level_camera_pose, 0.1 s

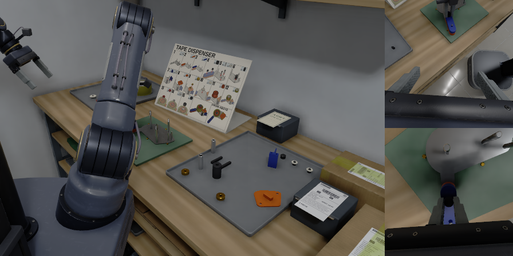R -249 543 1071, 0 100 0, 28 0 -96, 17. L -549 382 1079, 57 82 -4, -7 0 -100, 110. Base. Camera 607, 0 47 88, 100 0 0
R438636518500600500528500404017 L363595520557582496493500400110 B500500500

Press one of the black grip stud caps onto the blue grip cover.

R438637518500600500528500404007
